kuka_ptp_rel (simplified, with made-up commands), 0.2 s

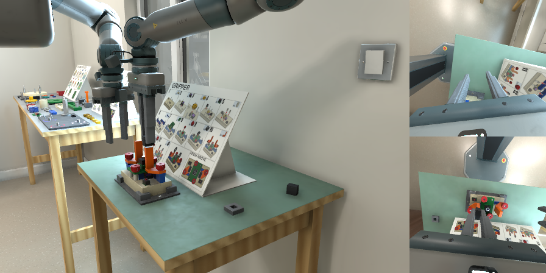R joints 81 18 -116 136 -117 77 -55, 330 -57 154, 0 0 -100, 2 100 0, 16. L joints 78 39 -126 138 -131 70 -140, 331 191 100, 0 0 -100, 94 34 0, 50. Torso joints 918. Base. Camera -1 -801 367, 55 80 -25, 83 -56 0

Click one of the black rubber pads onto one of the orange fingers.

R: PTP_REL {A1 -0.69, A2 0.16, A3 -0.22, A4 0.05, A5 -1.29, A6 0.17, A7 0.96}
R: GRIP(7.6)
